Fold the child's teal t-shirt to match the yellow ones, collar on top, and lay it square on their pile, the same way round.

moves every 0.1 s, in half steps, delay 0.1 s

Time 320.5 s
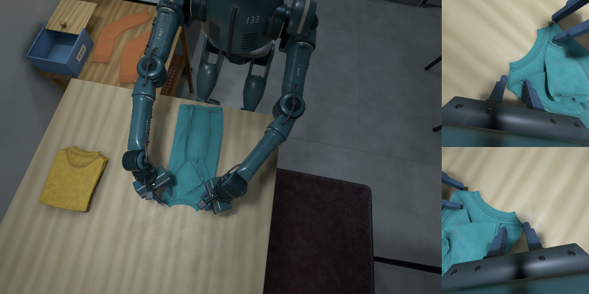C571 R453718274527588460418499443036e446662370 L489720270458590486466499594036e556663339

R500508500 L500506500
R500508500 L500508500
L500510500
R500508500
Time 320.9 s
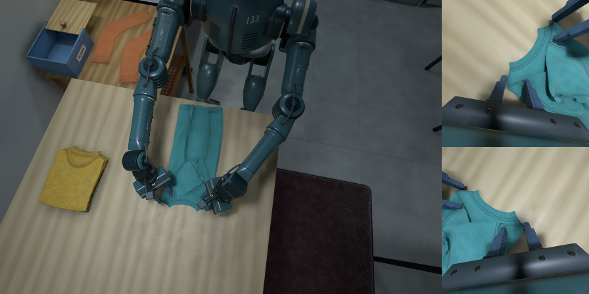C571 R453719274527587460418499443036e447663370 L489720270458590486467499594036e556664339

R500510500
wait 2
R500510500502500501490 L500508500501500498490
R500510500502500501490 L500508500501500498490
R500508500502500501490 L501510498499500498490
R498510499502500501490 L503510497498500499490
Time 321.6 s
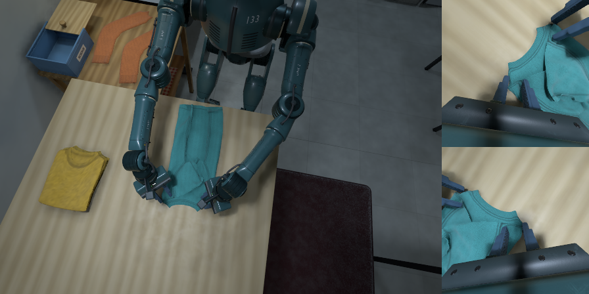C571 R453719274527587460418499443024e449663369 L489720270458590486467499594026e556664339

R498510499500500500490 L503508497500500500490
R496510499500500500492 L503510497501500498492
R496510499501500502493 L503510497501500498493
L503508497499500498495
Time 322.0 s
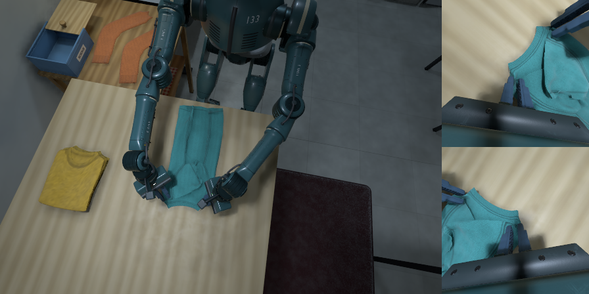C571 R453719274528587460418500443007e450663369 L489720270458590486467499594005e556664339

hold
L503510497
hold
L502510499501500498490
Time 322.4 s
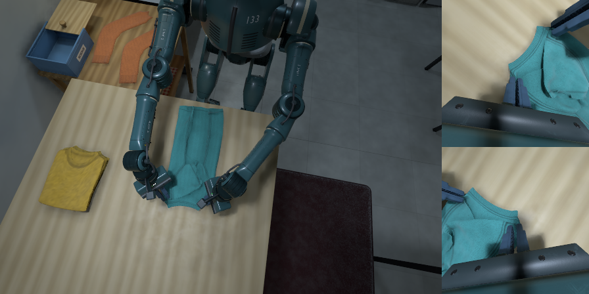C571 R453719274527588460418499443007e450663369 L489720270458590486467499594004e556664339

hold
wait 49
R498508499 L503506497
R498506499e489504501 L502504499
R498500501 L502498499
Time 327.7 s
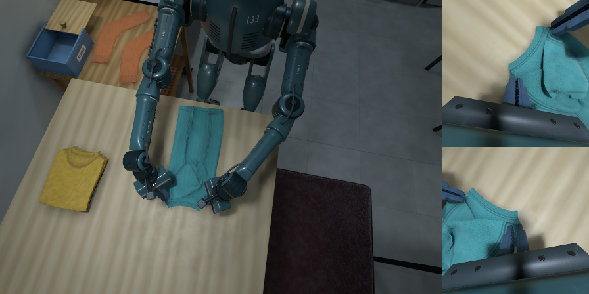C571 R453719274527588460418499443007e449663369 L489720270458590486467499594003e556664339

R497492503502498501495 L504492501
R497484503 L503484503500502500500
R501476504500496500500 L503476505
R500470508502496501500 L502470507500502500500
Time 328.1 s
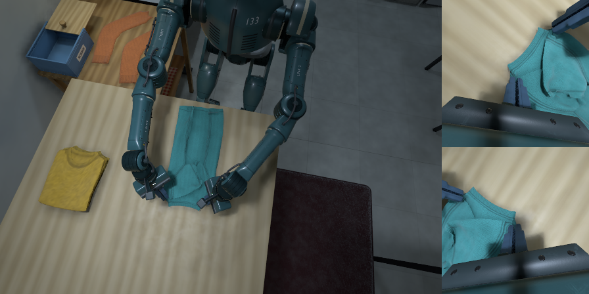C571 R453717274527588461419499442003e445662370 L489718270458590486468499595003e558663338

R499466510502494501500 L502466509501504498500
R501462513502494501500 L503462511
R502460515502494501500 L502460515502504501500
R502460517502492501500 L502462517500504500500
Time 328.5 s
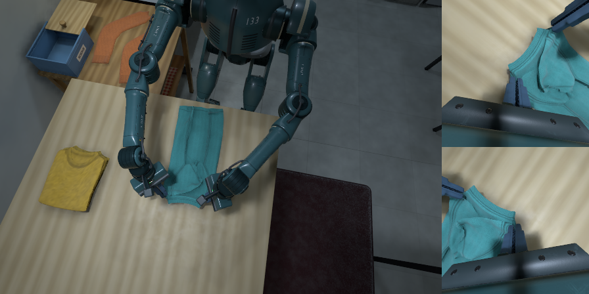C571 R453710276528589463421500439003e439658371 L490712272459590487469499595003e561660337

R503464519502488501500e470488511 L502464517500504500500
R505464522499486502500 L503464521500506500500
R504464526499484502500 L504464526500508500500
R503464530499482502500 L505466530498508499500
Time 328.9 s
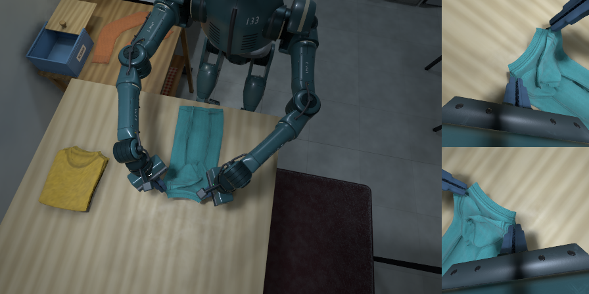C571 R454702280530589466426499433003e433654374 L490703276458590488473500596003e566656337

R504466532499482502500 L506466533499508498500
R505468536499484502500 L505468535499508498500
R507470537499484502500 L505470536500506500500
R506474539499482502500 L507472537500506500500
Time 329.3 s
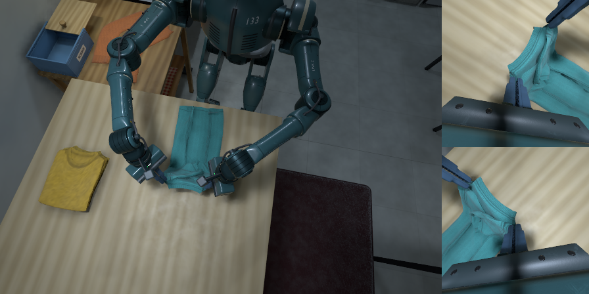C571 R455695287532589469435497424003e425651378 L491696283458590490478501598003e572653336

R508478539501482502500 L506476539500508500500
R506480539499482502500 L507482537498508499500
R506482539499482502500 L507484537498506499500
R506484539499482502500 L504484538496506499500
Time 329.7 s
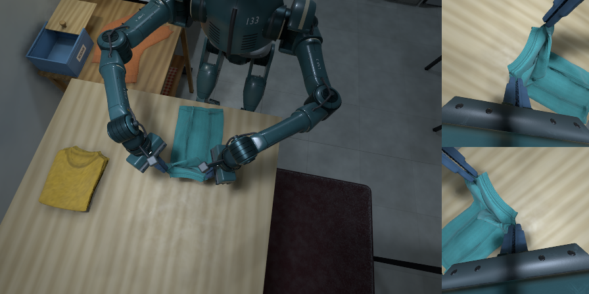C571 R456690295535590473445496417003e418648382 L492691291458590491483502598003e579650337

R506484539498482501500 L504484538496506499500
R506486541498482501500 L506486541498506499500
R505486543497482503500 L508488541498506499500
R507488543499482504500 L507488543498506499500
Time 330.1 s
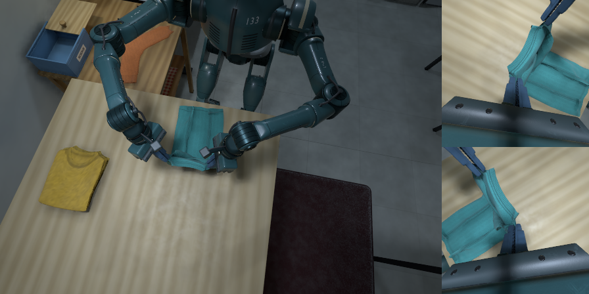C571 R457686303537590476456494410003e412647386 L493688299458590490487505599003e584649338

R508488541499482502500 L507488543496506499500
R506492541498484501500 L506490541
R504494538498486501500 L505494536499504498500
R504496532499488502500 L504498532499504498500
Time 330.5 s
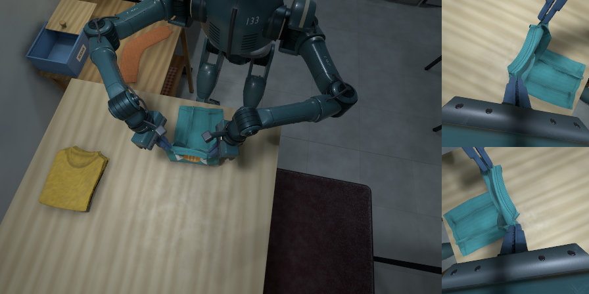C571 R459684312538590479467491406003e407647391 L495686308458590489490507599003e589647339

R505498528499490502500 L505498528498504499500
R505498522499492502500 L505498522
R502498517499494502500 L502498517500502500500
R501500511500494500500 L501500511
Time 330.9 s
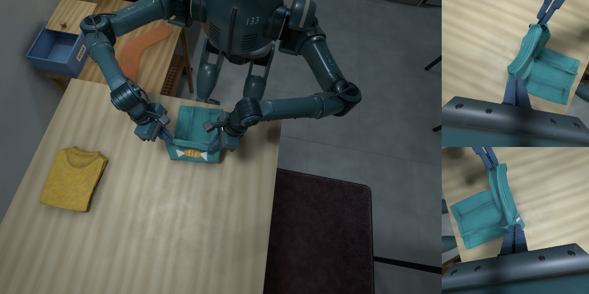C571 R460683318538590480474490404003e405647394 L496685314458590489492509599003e591647339

R500500506 L502500507500502500500
L501500502
R499500502
hold
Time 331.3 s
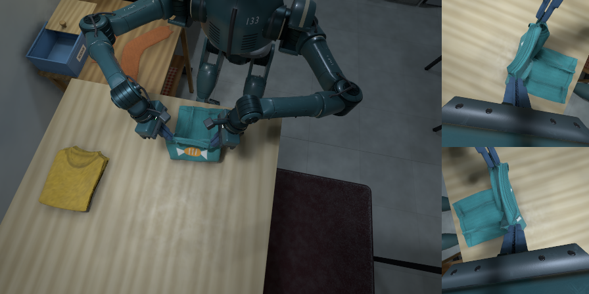C571 R460683320539590481477490403003e404647395 L496685315458590490494509599003e592647339

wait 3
R499500502 L499500502498500499500
R501500504499498502500 L501500504
R502500509498498501500 L502500509
R501502511498496501500 L503500513498502499500
